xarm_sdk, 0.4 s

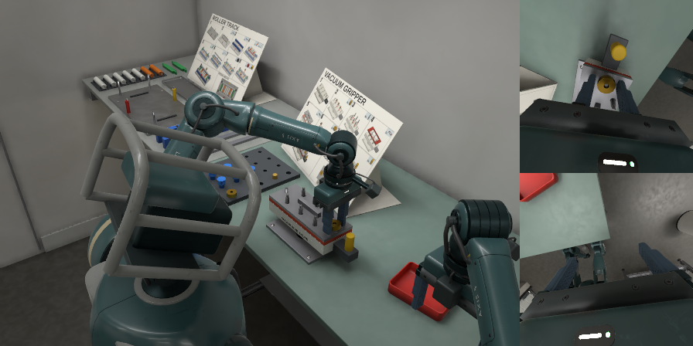R 375 -282 200, 0 0 -100, 0 -100 0, 110. L 491 101 98, 0 0 -100, -100 -8 0, 38. Base. Camera -160 -534 821, 48 69 -54, 82 -57 -1
right.set_servo_cartesian([375.4, -282.2, 199.7, -180.0, 0.0, 0.0])
right.set_gripper_position(850)
left.set_servo_cartesian([490.5, 100.7, 97.8, -180.0, -0.1, -85.2])
left.set_gripper_position(293)
base.move(0.0, 0.0, 0.0)

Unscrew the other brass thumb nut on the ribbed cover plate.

left.set_servo_cartesian([490.7, 100.7, 97.4, -179.8, 0.2, -134.6])
base.move(-0.1, 0.1, 0.0)
